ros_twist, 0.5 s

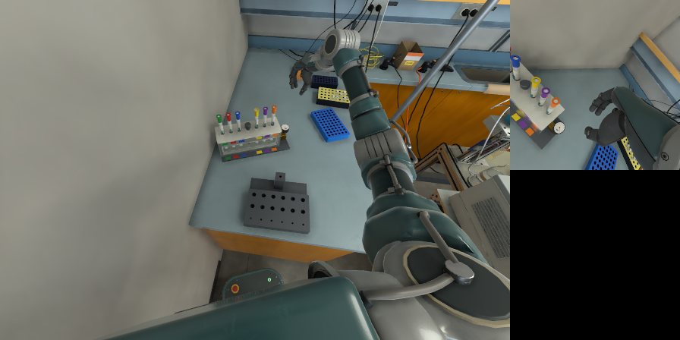R 716 -324 296, 3 2 -100, 96 28 3, 30, tips 15 24 124, 24 69 125, 7 69 125, -10 41 66, -21 39 60. Base. Head -13 58. Camera 122 -21 736, 51 -11 -85, -22 -98 0

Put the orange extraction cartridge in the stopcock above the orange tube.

twist: {linear: {x: 0.001, y: -0.004, z: 0.000}, angular: {x: 0.00, y: 0.00, z: 0.00}}
gripper: {position: 0.030}
thumb: {thumb_x: 0.000, thumb_y: 0.000, thumb_z: 0.000}
index: {index_x: 0.000, index_y: 0.000, index_z: 0.000}
middle: {middle_x: 0.000, middle_y: 0.000, middle_z: 0.000}
ring: {ring_x: 0.000, ring_y: 0.000, ring_z: 0.000}
little: {little_x: 0.000, little_y: 0.000, little_z: 0.000}
cmd_vel: {linear: {x: 0.000, y: 0.000}, angular: {z: 0.000}}
head: {pan: 0.00, tilt: 0.00}
